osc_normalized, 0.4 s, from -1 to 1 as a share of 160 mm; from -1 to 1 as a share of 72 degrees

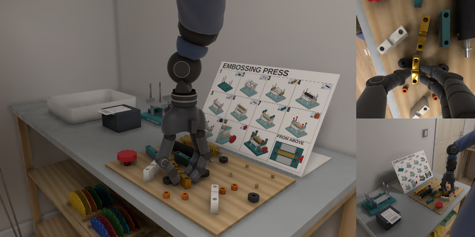R 526 -452 39, 0 0 -100, 98 -18 0, 21, tips 0 -22 177, 15 21 178, -15 21 178. Base. Camera 107 -975 389, 58 76 -29, 79 -61 0

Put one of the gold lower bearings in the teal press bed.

[0.000, 0.000, 0.000, 0.000, 0.000, 0.000, 0.88, 0.000, 0.036, -0.001, 0.000, -0.044, 0.000, 0.000, -0.031, -0.001, 0.000, 0.000, 0.000]
